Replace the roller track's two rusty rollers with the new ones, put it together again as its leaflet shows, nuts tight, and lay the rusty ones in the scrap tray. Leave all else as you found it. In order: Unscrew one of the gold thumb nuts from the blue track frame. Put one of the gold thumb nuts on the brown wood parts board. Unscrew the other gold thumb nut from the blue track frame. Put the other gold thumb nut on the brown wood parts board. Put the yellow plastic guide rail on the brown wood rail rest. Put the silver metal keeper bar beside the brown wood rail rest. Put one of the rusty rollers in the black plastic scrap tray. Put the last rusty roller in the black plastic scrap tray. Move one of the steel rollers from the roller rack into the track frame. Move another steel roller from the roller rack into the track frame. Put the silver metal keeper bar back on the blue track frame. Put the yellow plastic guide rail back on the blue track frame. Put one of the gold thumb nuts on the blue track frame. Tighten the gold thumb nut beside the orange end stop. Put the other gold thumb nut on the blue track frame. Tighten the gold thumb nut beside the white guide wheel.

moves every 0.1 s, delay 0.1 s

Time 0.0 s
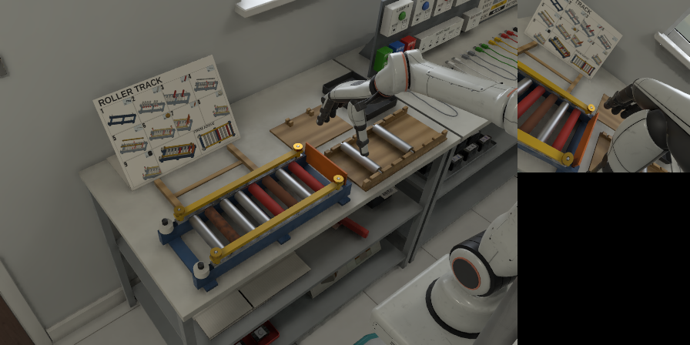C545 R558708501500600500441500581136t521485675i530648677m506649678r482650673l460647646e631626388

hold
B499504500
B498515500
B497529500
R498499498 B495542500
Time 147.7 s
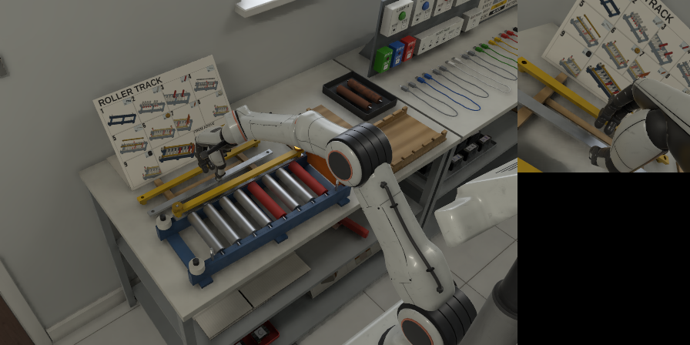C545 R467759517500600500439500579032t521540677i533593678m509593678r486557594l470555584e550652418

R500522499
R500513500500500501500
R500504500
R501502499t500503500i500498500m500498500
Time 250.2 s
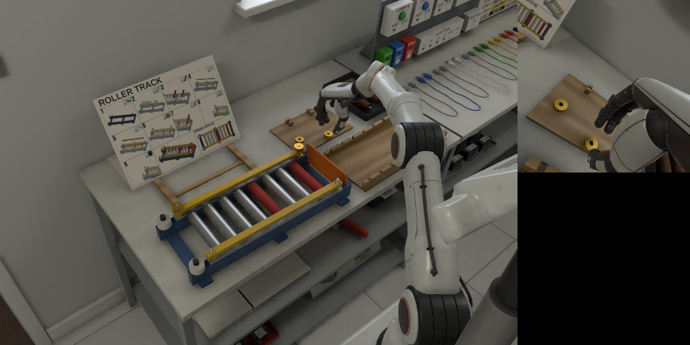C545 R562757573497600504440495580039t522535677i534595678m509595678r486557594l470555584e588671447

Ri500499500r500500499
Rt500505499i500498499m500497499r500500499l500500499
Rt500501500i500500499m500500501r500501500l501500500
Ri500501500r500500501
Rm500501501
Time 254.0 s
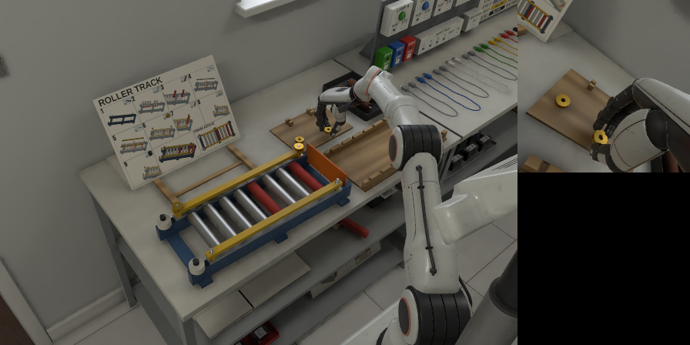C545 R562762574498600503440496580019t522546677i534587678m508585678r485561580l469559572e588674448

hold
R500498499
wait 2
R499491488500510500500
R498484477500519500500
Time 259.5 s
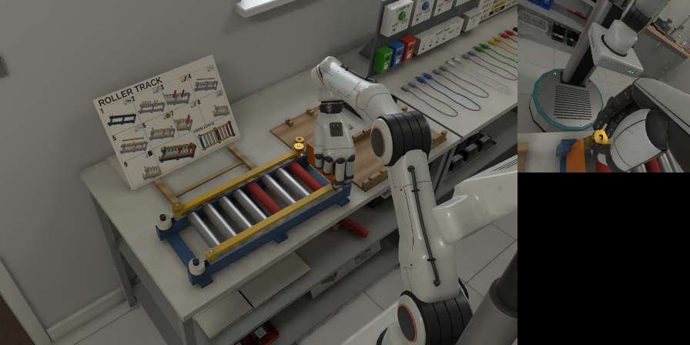C545 R559745497501600499507499400019t521546677i534587678m508585678r485561579l469559572e573655433

R498501492501497501500t500498500i500502500m500502500
R487500490500496501500t500498500i500502500m500503500
R477499486500496500500t500498499i500505500m500507500r500499502l500499502
R476500472500497500500t499493499i500510500m500511500r500500505
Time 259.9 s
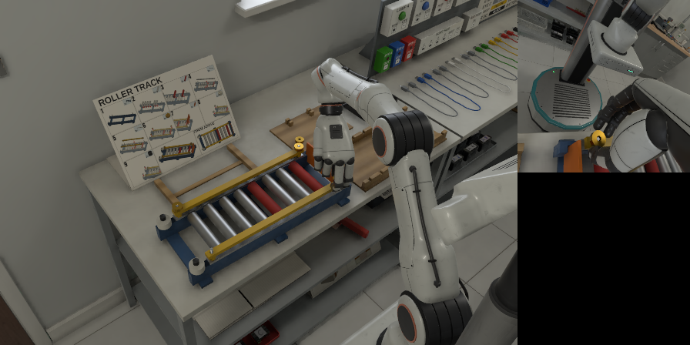C545 R557746495500600500510500400028t522539678i534589678m508588678r485561579l469559572e572653432

R487498460500497500500t500487499i499514500m501515500r500498505l500499506
R513497456500497501500t500484500i499517500m501516500r500497509l502496506
R535497463499497501500t500486500i500515500m501515500r500498507l502498508
R540498491499497501500i500509500m500509500r500501505
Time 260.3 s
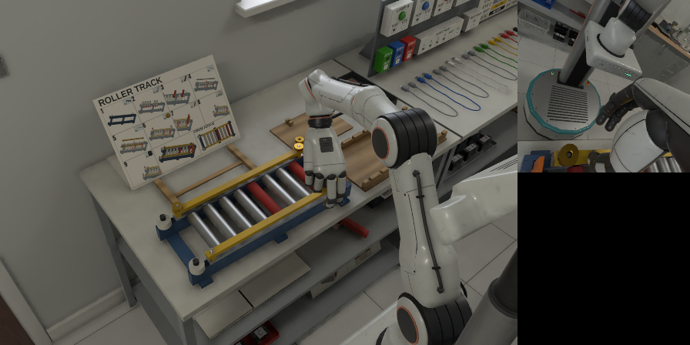C545 R553746481501600501514500401054t521528676i534604678m509604678r485558586l469557578e572644421

R529499517499497500500t500496500r500500503l500501504
R507500514498497499500l500500503
R487500499499497499500r500499502
R477501501500496499500t499492501
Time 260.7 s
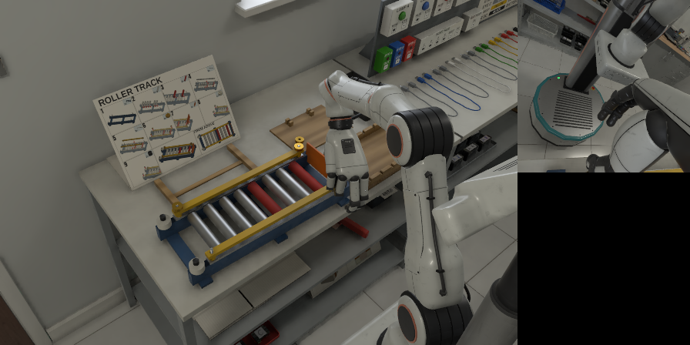C545 R564745481499600500519500402065t523527676i534613678m509613678r486558592l469556584e576642420

R478502512500496499500t497491501
R491501523500496500500t497490501
R501500525500497500500t499491500
R494499505500497500500t500499500
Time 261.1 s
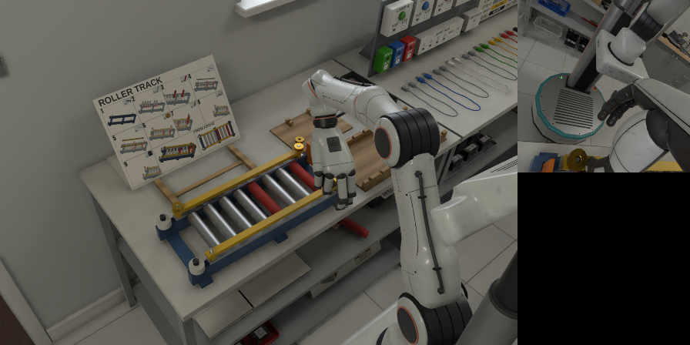C545 R556746485500600500524500403073t521519677i534613678m509613678r486558593l469556585e571646424

R485499480500497500500t501502500
R504498467501497500500t501504500
R531498469501496500500
R539498494500497501500
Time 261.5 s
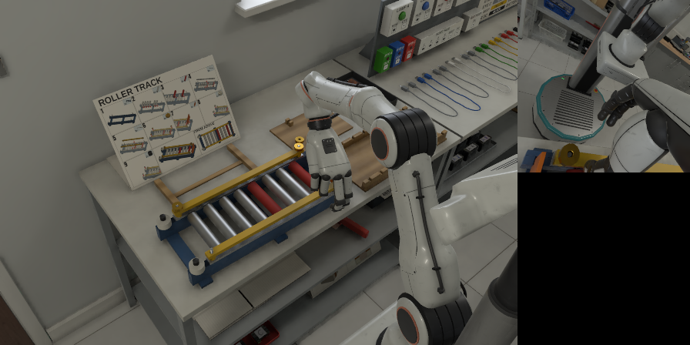C545 R554746480501600500528499404073t521518677i533613678m509613678r486558593l469556585e571644420

R530499518499497501500
R508501515499497500500
R489501498500497499500
R486502493t500492500
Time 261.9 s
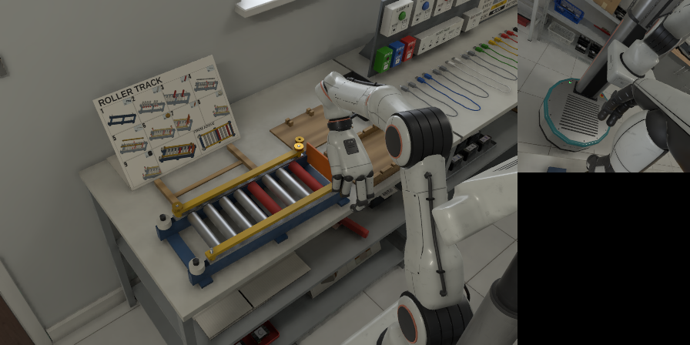C545 R566745482499600500533500406065t522527676i534613678m509613678r486558593l469556585e575642419

Rt497491500
Rt498492500
Rt498492500
Rt499492500
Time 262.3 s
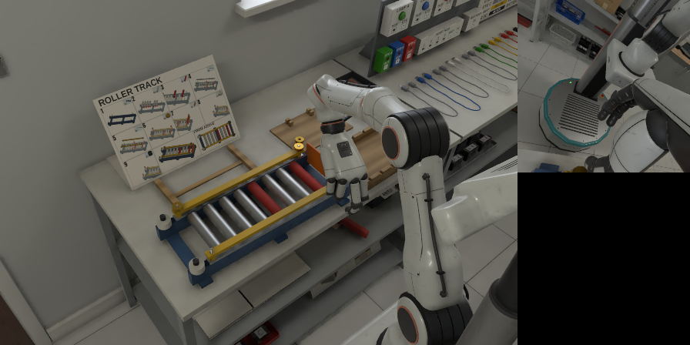C545 R562746480500600500534500406069t521523676i534613678m509613678r486558593l469556585e573642418

Rt499492500
Rt500492500
R497499503
R489500509499498500500t501492501
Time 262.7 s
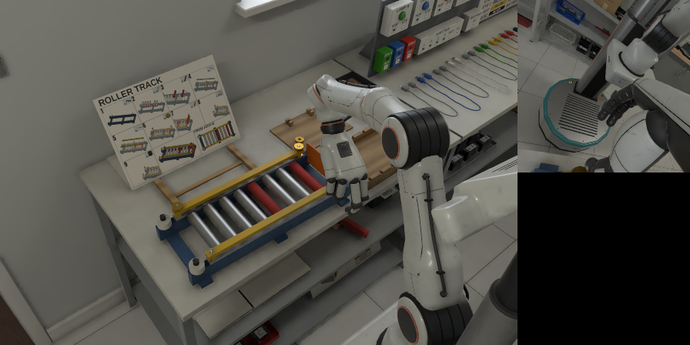C545 R562746479500600500534500406071t520521676i534613678m509613678r486558593l469556585e573642418

R486500518500497500500
R496500526500497500500t502493501
R501499520500497500500t502498500
R490499497500497500500t501504500
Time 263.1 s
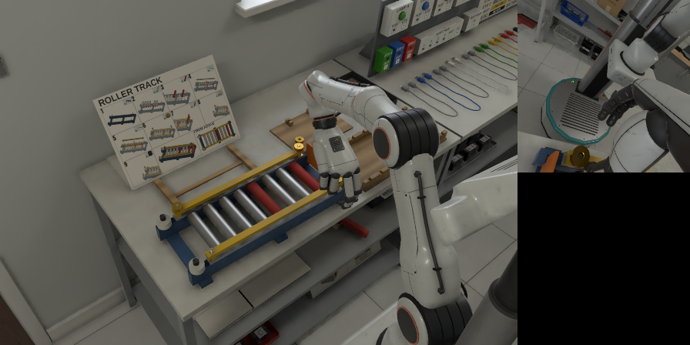C545 R558746486500600499538499407078t521514677i534613678m509613678r486558593l469556585e571646423

R488498475501497500500t500506499
R510498466501496500500
R533498477501497500500t500503500
R537498504500497500500
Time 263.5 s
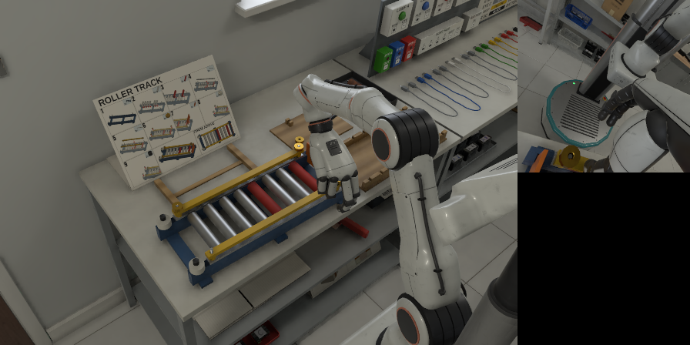C545 R558746480500600500542500409073t521519676i534613678m509613678r486558593l469556585e571642418

R525499519499497500500
R502500509499497500500
R484501498500497499500t502495500
R476502504500497499500t500492500
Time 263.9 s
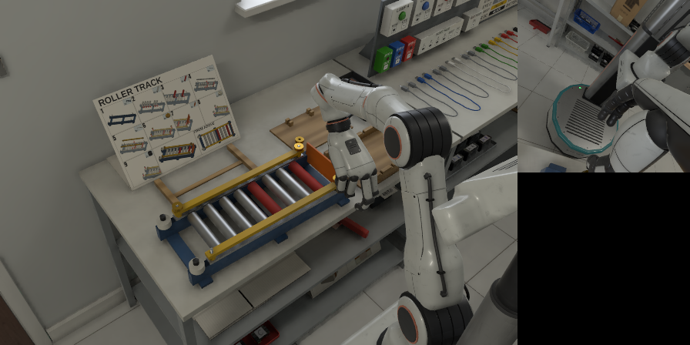C545 R567745482499600500546500411065t522526676i534613678m509613678r486558593l469556585e574641418

R481502517500497499500t498490500
R495502526500497500500t500489500
R501501520500497500500t501491500
R491499496500497500500t502496500
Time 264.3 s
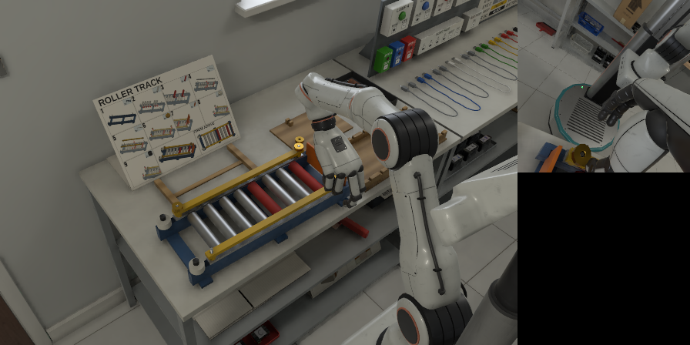C545 R560746487500600500550500414073t519518676i534613678m509613678r486558593l469556585e570645422

R489498474501497500500t501500501
R512498465501497500500t500504500
R535499475500497500500
R538500504499497501500t500504500
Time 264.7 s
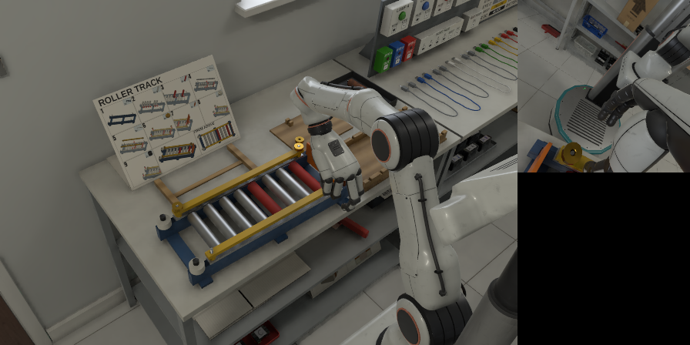C545 R559746480501600500554500416076t521516677i534613678m509613678r486558593l469556585e570641417

R524500521499497500500
R505501511499497499500
R490500497500497499500
R480501497500497499500t501493500
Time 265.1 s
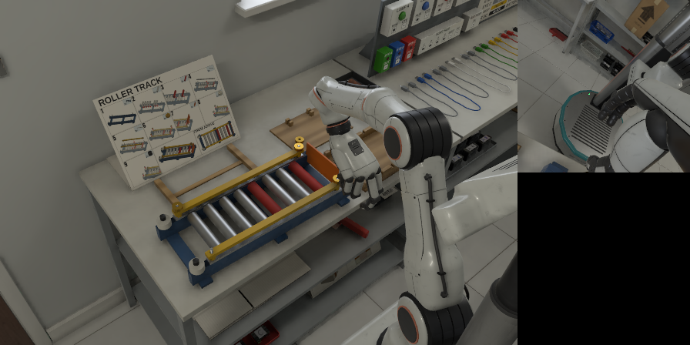C545 R570746483499600500558500419066t521525676i534613678m509613678r486558593l469556585e574641416

R478501505500497499500t499492500
R483500515500496500500t499490500
R492500521500496500500t501490501
R501500523500497500500t501488501
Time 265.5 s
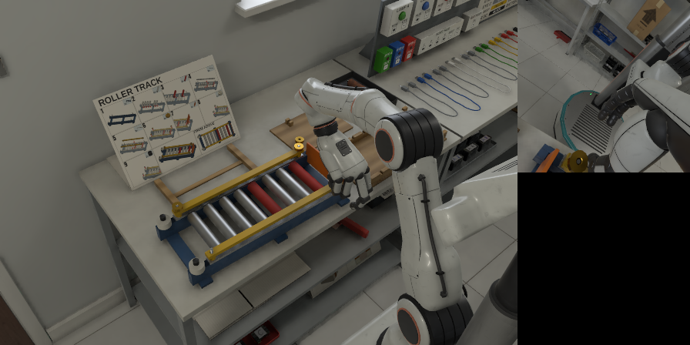C545 R562746484500600500562500422067t520525676i534613678m509613678r486558593l469556585e570642418

R508499519500498500500
R506498509t500503500
R502499502t500505500
Rt500505500
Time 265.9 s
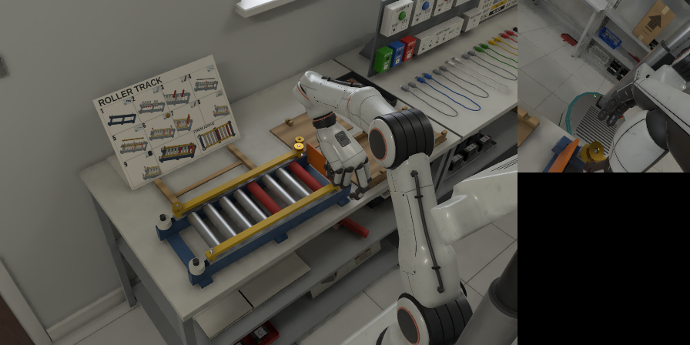C545 R563746492500600499565499424077t521514677i534613678m509613678r486558593l469556585e569646423

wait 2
Rt500502500
R501499499
hold
Rt500502499
R501500500t500503499
hold
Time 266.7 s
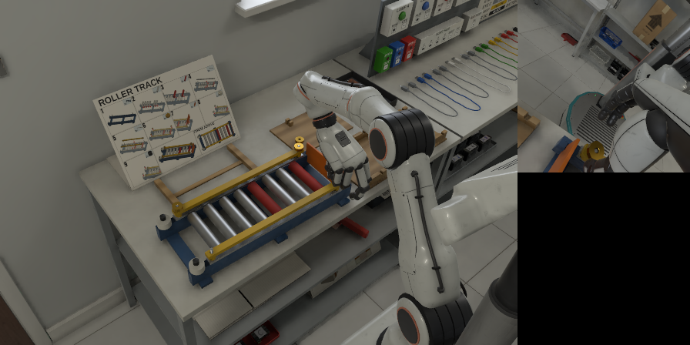C545 R563746492500600500565500424073t521519677i534613678m509613678r486558593l469556585e569646423

R501499499
R501498499500499500500
R500497500500498500500
R491497489500497500500t501503500
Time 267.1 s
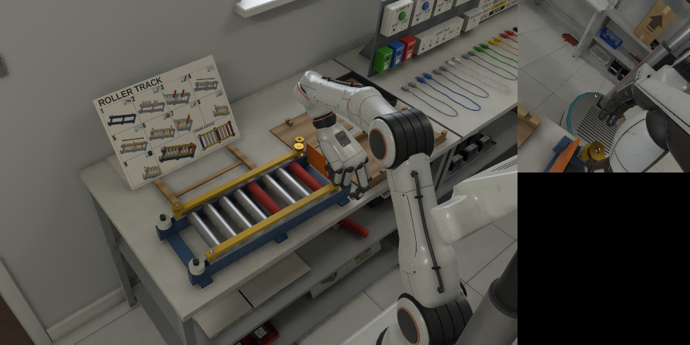C545 R563746492500600499566499424073t521519676i534613678m509613678r486558593l469556585e569646423

R482498475500497500500
R498499466501497500500
R525499467500497500500t499500500
R536499489499497501500t499499500
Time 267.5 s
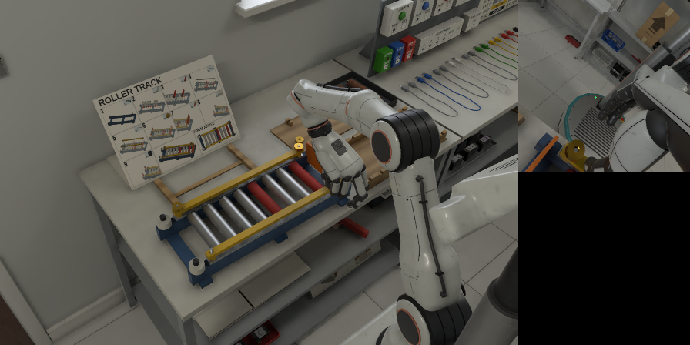C545 R562746482501600500569500428070t522521676i534613678m509613678r486558593l469556585e569641416

R529500518499498500500
R511501518499498500500
R491501502500497499500t502497501
R478501499500497499500t504492501
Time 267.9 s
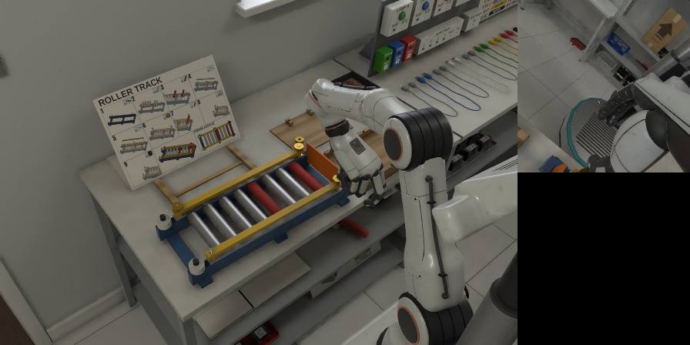C545 R570746484499600500572501430064t520527676i534613678m509613678r486558593l469556585e573639415

R476500509500497499500t501490501
R487500521500497500500t502488501
R499500526500498500500t503490501
R497500509500498500500
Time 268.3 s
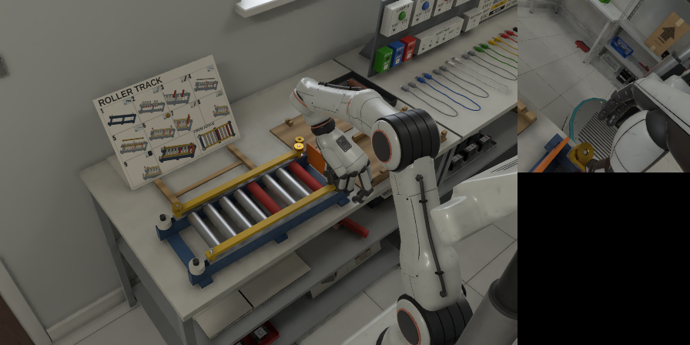C545 R563746489500600500575500434074t519517677i534613678m509613678r486558593l469556585e569642417

R486499485500497500500t504499500
R498498469501497500500t500504500
R524498467501498500500t499505500
R536499490500498501500
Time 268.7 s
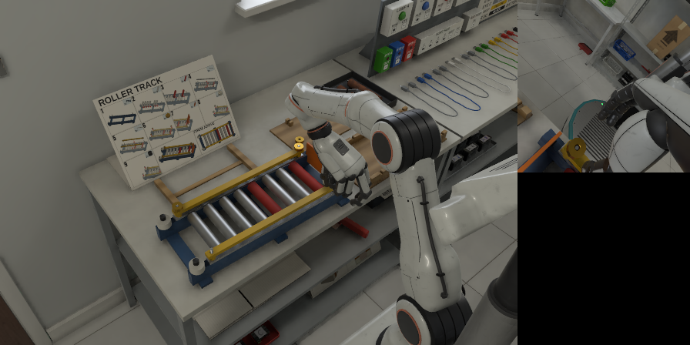C545 R563746483501600500578500437075t523516677i534613678m509613678r486558593l469556585e569641415

R530499518499497500500
R511500518499497499500
R490500501500498499500
R479500499500498499500t503495500
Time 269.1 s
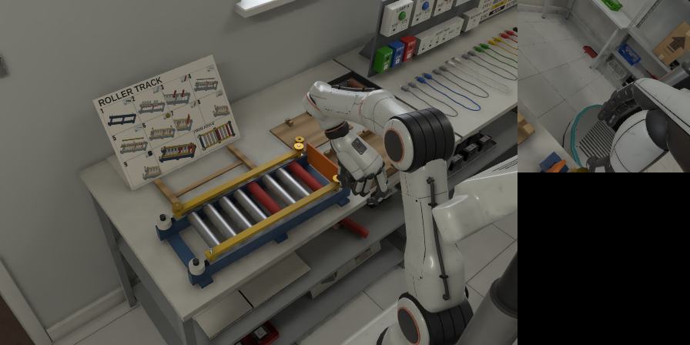C545 R571746485500600500580500440066t521525677i534613678m509613678r486558593l469556585e573638413

R477500509500497500500t501492500
R488501521500497500500t501491500
R500501527500497500500t503492500
R495500511500497500500
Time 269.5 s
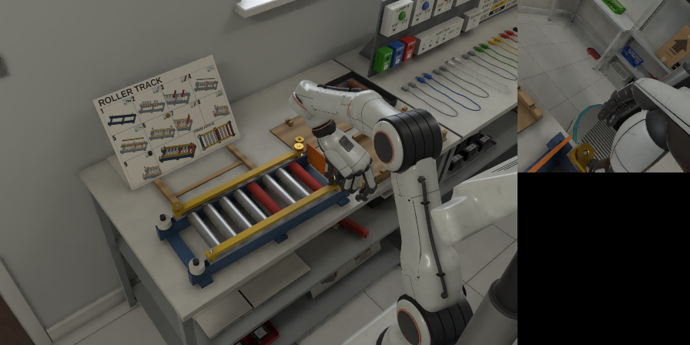C545 R564746490500600499583499444074t518518676i534613678m509613678r486558593l469556585e569641415

R484498485501498500500t506500500
R496497469502498500500t501503500
R522496467501498500500t499504500
R535497490500497500500
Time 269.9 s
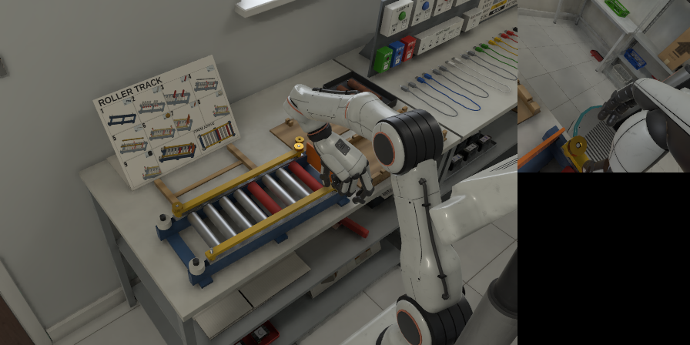C545 R563746484500600500585500447075t523517676i534613678m509613678r486558593l469556585e569639413

R531499518499497500500
R512501519498498500500
R491501502499498500500
R479500500501497499500t504496501
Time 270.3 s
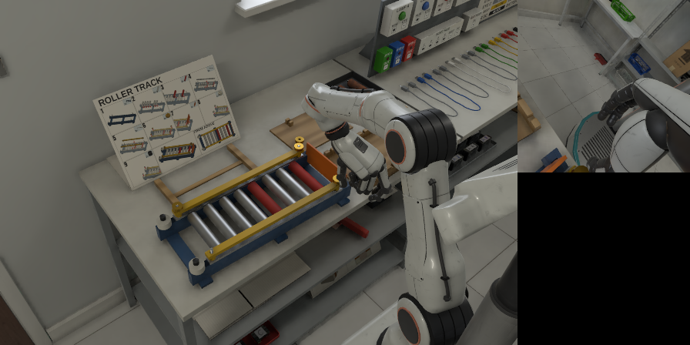C545 R572745487499600499587500451067t519525676i534613678m509613678r486558593l469556585e573637411

R478500511501497499500t502493501
R488501523500497499500
R500502527500498500500t504494501
R496501509500498500500t505497500
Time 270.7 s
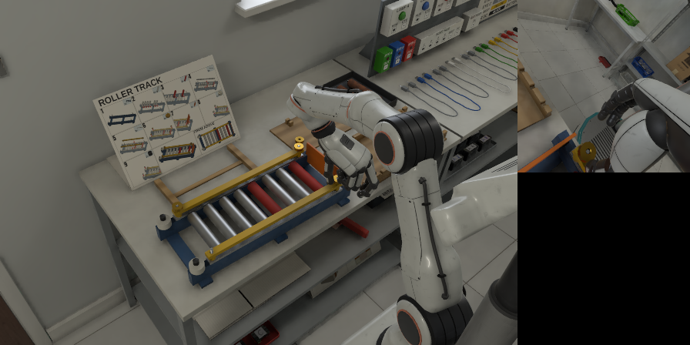C545 R565746492501600499589499455074t518517677i534613678m509613678r486558593l469556585e569640414

R485499484501498500500t505501500
R497498468501497500500t501502500
R524498467501497500500t499503500
R536499490500498501500t498503500
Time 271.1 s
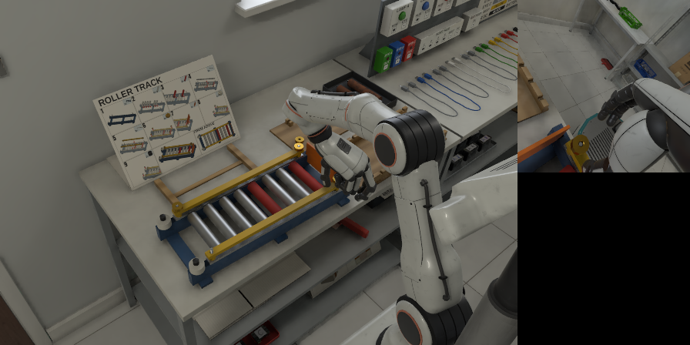C545 R564746485501600500591499459074t523517677i534613678m509613678r486558593l469556585e569638411

R531500519499498501500
R512500520499497500500
R492499501500497499500
R480499496500498499500t504496500
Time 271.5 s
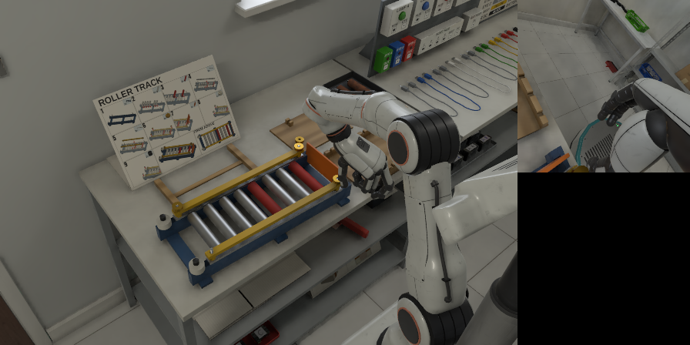C545 R573746488499600500593501463067t519525676i534613678m509613678r486558593l469556585e573636409

R477500504500498499500t503493500
R483501515500497499500
R492501522500497500500t503493500
R498500517t504496500
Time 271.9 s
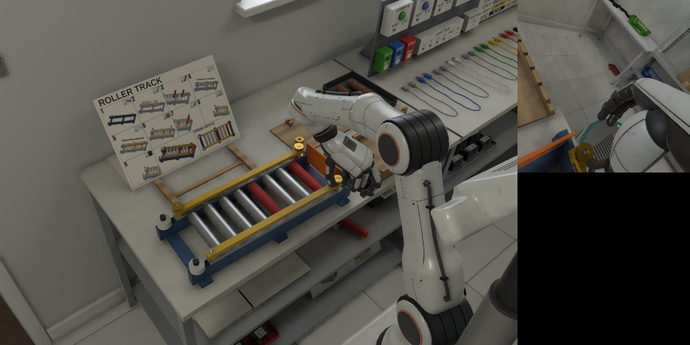C545 R566746491500600499594499467073t519519676i534613678m509613678r486558593l469556585e570638411

R501499508t505499500
R501499501501500500500t503502501
Rt500503500
R501499500t498504500
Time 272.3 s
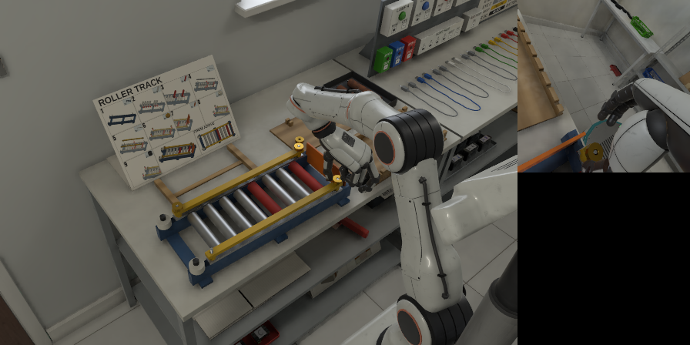C545 R566746494500600499594500467076t524516677i533613678m509613678r486558593l469556585e569640414

R504499504t497504500
R506499507t498504500
R496499497500499500500t500505500
R484498481t501506500
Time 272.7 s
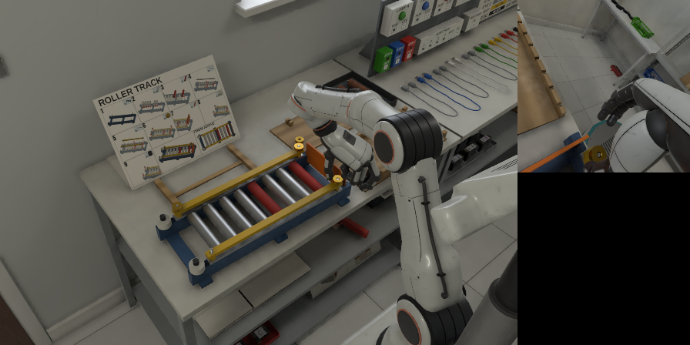C545 R566746496500600500595500467075t520516677i534613678m509613678r486558593l469556585e569641415

R497498469t500505500
R522499468t500501500
R535499489t500499500
R530498518t500498500
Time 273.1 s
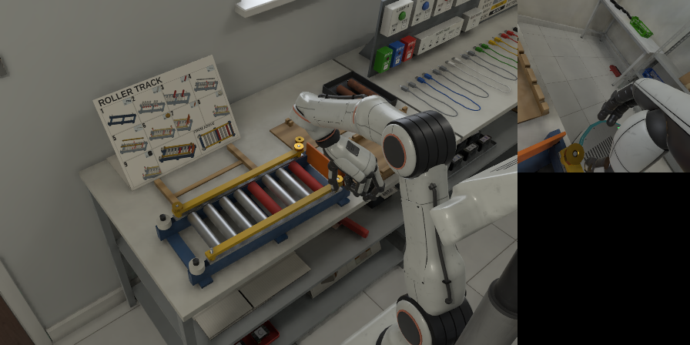C545 R569746485500600500595500468070t521522677i533613678m509613678r486558593l469556585e571636407

R511499518499499500500
R488501500t503498500
R476501498t505494500
R476501509t503489501
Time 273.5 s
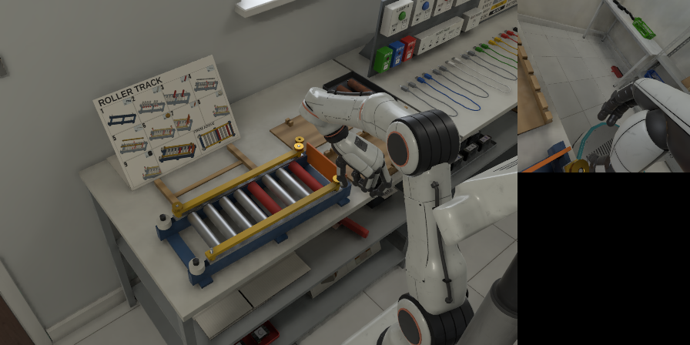C545 R571746489499600500595500469063t519529676i533613678m509613678r486558593l469556585e573636408

R487500521500499499500t505487501
R498499525t509489501
R495499509t510497501
R484499486t506501500
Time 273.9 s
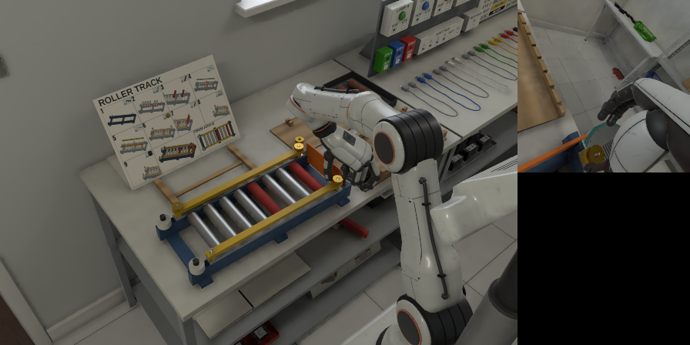C545 R566746496501600499596499471078t522514677i534613678m509613678r486558593l469556585e569640414

R496499469501500501500t499504500
R522500467t496505500
R535500489500499501500
R531499517t498503500
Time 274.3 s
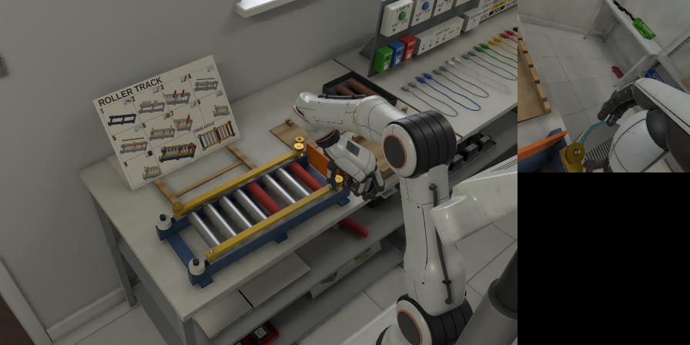C545 R569746485500600500596500471074t522518677i533613678m509613678r486558593l469556585e571635407

R511499518
R488500501
R477499498501500499500t506496500
R476500508t504490501
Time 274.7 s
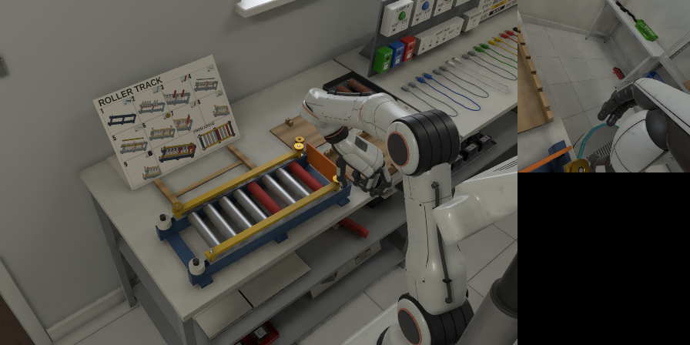C545 R571746489499600499596501471063t519528676i533613678m509613678r486558593l469556585e573636408

R486500521500499499500t506488501
R497500526t508490501
R495500509t510497500
R485500483
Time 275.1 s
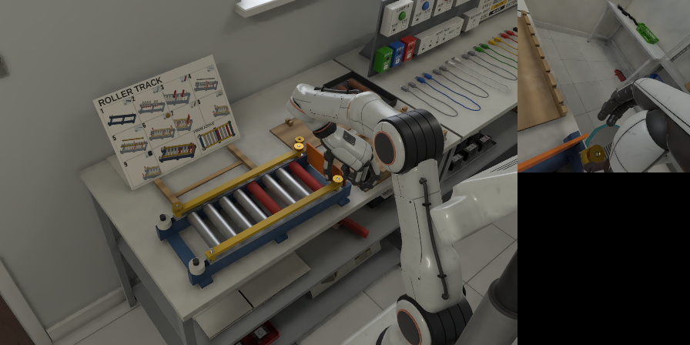C545 R566746497501600499596499473077t523515677i534613678m509613678r486558593l469556585e569640413

R496498467t499503500
R522497466501499500500t496504500
R535498489
R530498518
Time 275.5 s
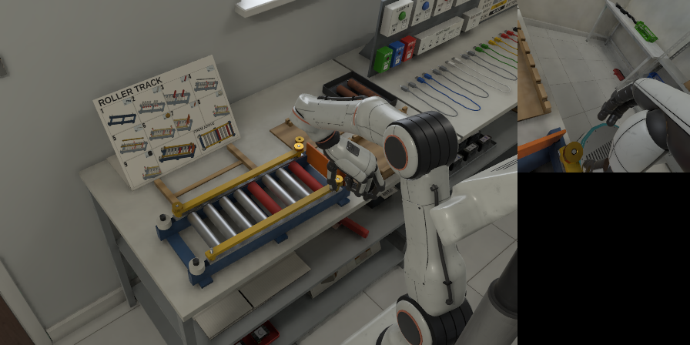C545 R569746485500600501596500473074t522518677i533613678m509613678r486558593l469556585e571635405

R511499519
R489500501499499500500
R477500500t505497501
R476500510
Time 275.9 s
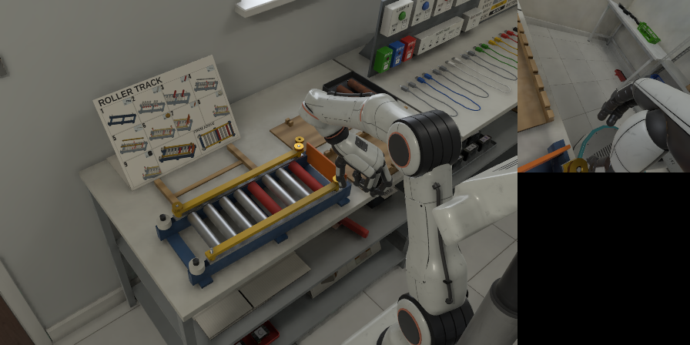C545 R571746489499600499597501475066t519525676i533613678m509613678r486558593l469556585e573635407

R487500522t504493501
R499500527t507494500
R495500510501500500500t509499500
R483500485t507503500
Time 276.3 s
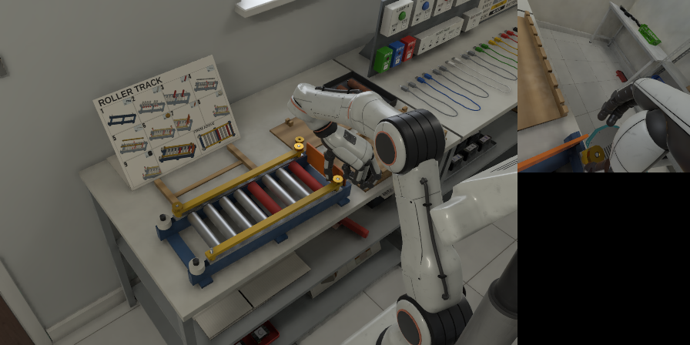C545 R567746497500600499597500475077t522515677i534613678m509613678r486558593l469556585e569639413

R495499468501499500500t501503500
R523499466t497503500
R536499488
R531498516
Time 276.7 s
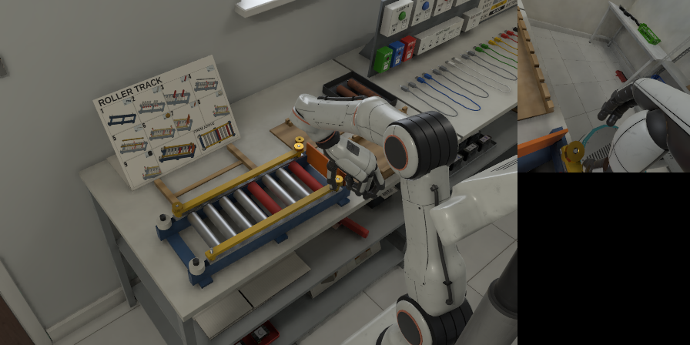C545 R569746485500600501597500476073t523519677i533613678m509613678r486558593l469556585e571635405

R513499517t499501500
R493500501499499499500
R481500497t505498500
R476501503t503494500
